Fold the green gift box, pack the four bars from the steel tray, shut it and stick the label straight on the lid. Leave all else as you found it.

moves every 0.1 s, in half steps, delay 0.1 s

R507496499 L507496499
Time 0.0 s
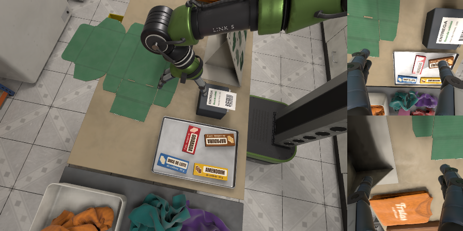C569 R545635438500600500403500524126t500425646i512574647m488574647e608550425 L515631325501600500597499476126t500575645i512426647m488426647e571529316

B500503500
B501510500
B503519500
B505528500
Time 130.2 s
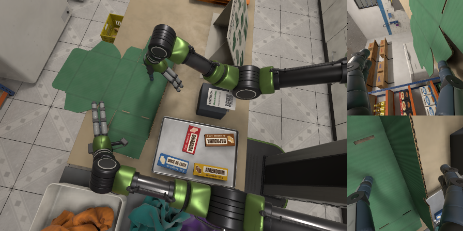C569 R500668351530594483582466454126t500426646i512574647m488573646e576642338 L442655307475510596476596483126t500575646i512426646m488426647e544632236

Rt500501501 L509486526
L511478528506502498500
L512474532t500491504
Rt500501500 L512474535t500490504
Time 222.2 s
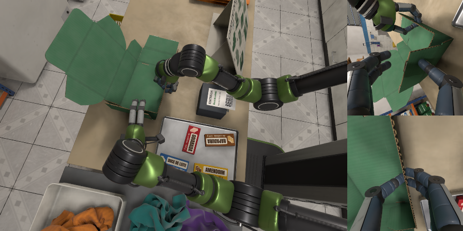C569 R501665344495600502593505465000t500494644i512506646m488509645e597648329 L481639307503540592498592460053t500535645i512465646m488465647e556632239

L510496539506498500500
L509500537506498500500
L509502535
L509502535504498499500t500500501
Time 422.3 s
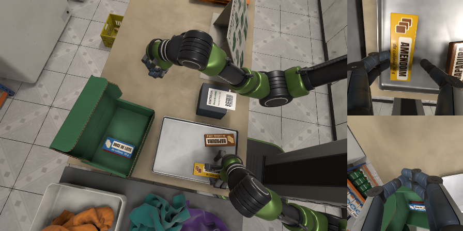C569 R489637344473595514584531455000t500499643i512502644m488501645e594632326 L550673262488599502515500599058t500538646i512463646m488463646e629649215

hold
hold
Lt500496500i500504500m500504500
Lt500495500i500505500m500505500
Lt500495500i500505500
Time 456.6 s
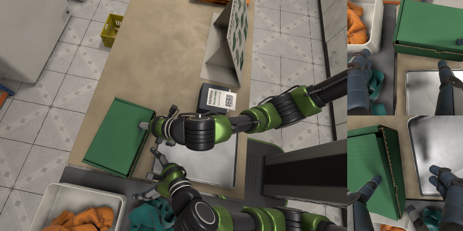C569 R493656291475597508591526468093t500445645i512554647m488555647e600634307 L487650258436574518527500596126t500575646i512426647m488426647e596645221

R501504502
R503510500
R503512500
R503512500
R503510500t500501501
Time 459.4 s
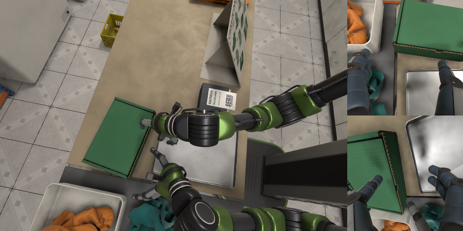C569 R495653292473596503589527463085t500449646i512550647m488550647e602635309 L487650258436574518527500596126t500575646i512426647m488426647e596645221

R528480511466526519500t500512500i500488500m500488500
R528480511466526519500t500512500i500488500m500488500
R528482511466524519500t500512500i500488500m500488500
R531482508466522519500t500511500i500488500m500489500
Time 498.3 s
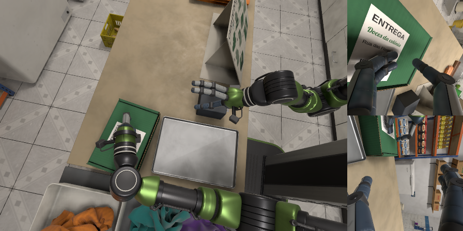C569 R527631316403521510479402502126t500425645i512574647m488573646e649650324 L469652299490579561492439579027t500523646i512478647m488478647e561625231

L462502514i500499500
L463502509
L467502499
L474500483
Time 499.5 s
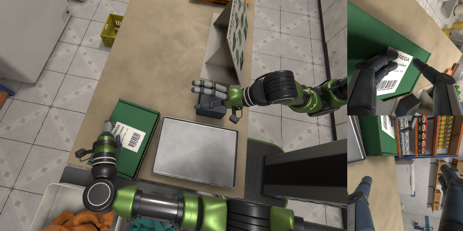C569 R527631316403521510479402502126t500425645i512574647m488573646e649650324 L457652291490579561492438578027t500523646i512479647m488478647e549613229

L505470485
L510460475m500502500
L512458468m500505499
L510468475m500505499
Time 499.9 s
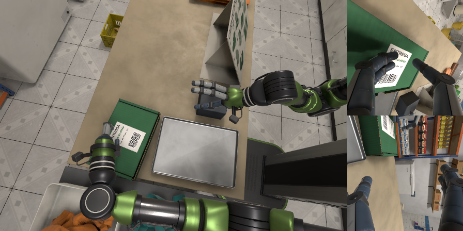C569 R527631316403521510479402502126t500425645i512574647m488573646e649650324 L458647287490579561492439579029t500523646i512479647m488474647e550614228

hold
hold
Lm500501500
hold
hold
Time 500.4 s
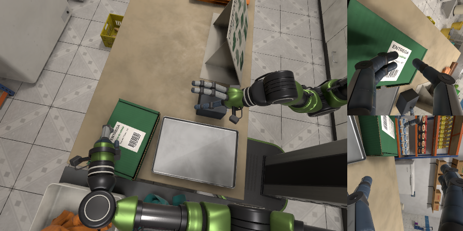C569 R527631316403521510479402502126t500425645i512574647m488573646e649650324 L458644285490579561492439578027t500523646i512479647m488478647e551616226

hold
L502498499
R504498499 L500498500
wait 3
L516476488495500507500t500504500i500496500m500496500
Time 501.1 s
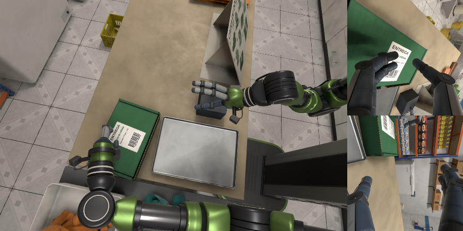C569 R528631316403521510479402502126t500425645i512574647m488573646e649650324 L458644285490579561492438578027t500523646i512479647m488478647e551615226

L529456475491500513500t500513500i500487500m500488500
L544436462487502519500t500520500i500480500m500480500
L553430457484502522500t500525500i500475500m500475500
L560430456481502524500t500526500i500473500m500473500
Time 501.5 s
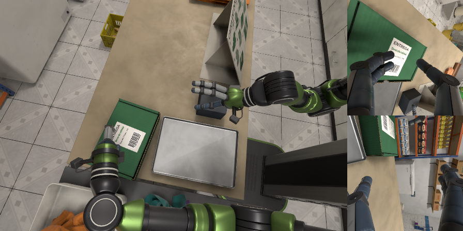C569 R528631316403521510479402502126t500425645i512574647m488573646e649650324 L462638282484581557496442581049t500534646i512468647m488468647e556621225

L566434457481502524500t500527500i500474500m500473500
R501500502 L573444458483504526500t500521500i500475499m500479500
L575454459483504526500t500513500m500486500
L578466459481502524500t500508499m500491499
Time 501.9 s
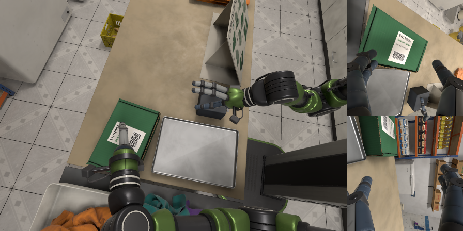C569 R528631316403521510479402502126t500425645i512574647m488573646e649650324 L473626273472583548506451587115t500567646i512435647m488435647e564628223

L580474458481502524500
L579484460483502523500
L576490463483502520500
L573494466484502519500
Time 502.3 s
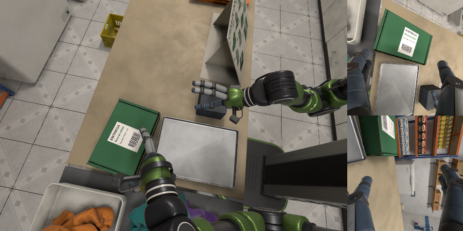C569 R528631316403521510479402502126t500425645i512574647m488573646e649650324 L486621266459582539513463592126t500574646i512426646m488426647e574636221

L570496468484502519500
L567498471486502517500
L560496475487502516500
L541496483
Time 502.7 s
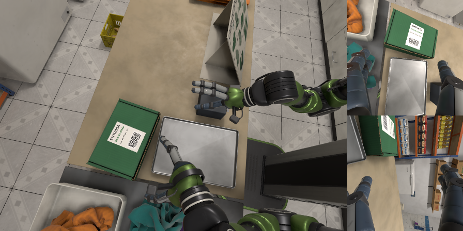C569 R528631316403521510479402502126t500425645i512574647m488573646e649650324 L499620259449580532518474595126t500575645i512426646m488426647e584641220

hold
hold
hold
hold
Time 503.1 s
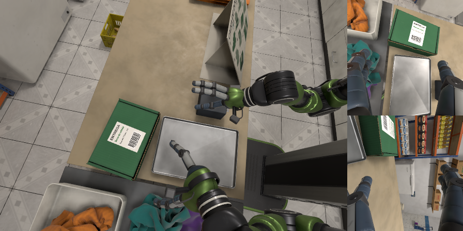C569 R528631316403521510479402502126t500425645i512574647m488573646e649650324 L503620257446579529519478596126t500575645i512426646m488426647e588643220

hold
hold
hold
hold
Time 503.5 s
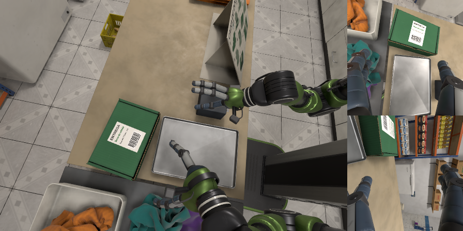C569 R528631316403521510479402502126t500425645i512574647m488573646e649650324 L503620257447579529519478596126t500575645i512426646m488426647e588643220

hold
hold
hold
hold
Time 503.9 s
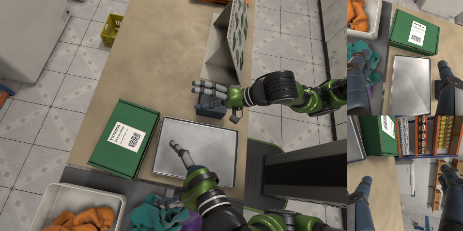C569 R528631316403521510479402502126t500425645i512574647m488573646e649650324 L503620257447579529520478596126t500575645i512426646m488426647e588643220

hold
hold
hold
hold
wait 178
done
